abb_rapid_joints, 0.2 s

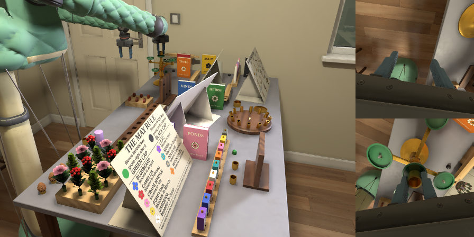R joints 68 1 -77 52 -115 85 162, 938 143 237, 0 -1 -100, 92 -39 0, 27. L joints 59 52 -79 102 68 -80 -107, 743 303 214, 0 -1 -100, 40 -92 1, 69. Torso joints 937. Base. Camera -333 -1381 750, 61 64 -47, 73 -69 0
T_ROB_R: MoveAbsJ [67.9,1.0,-77.3,51.9,-115.5,85.2,162.3], vmax, fine, tool0;
T_ROB_R: g_MoveTo 26.7;
T_ROB_L: MoveAbsJ [59.0,52.3,-78.7,101.6,68.4,-80.0,-107.1], vmax, fine, tool0;
T_ROB_L: g_MoveTo 69.2;
Set_torso [936.9];
Set_base [0.0,0.0,0.0];

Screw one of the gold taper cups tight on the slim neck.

T_ROB_R: MoveAbsJ [68.4,1.5,-78.6,52.3,-113.7,84.2,145.3], vmax, fine, tool0;
T_ROB_R: g_MoveTo 41.7;
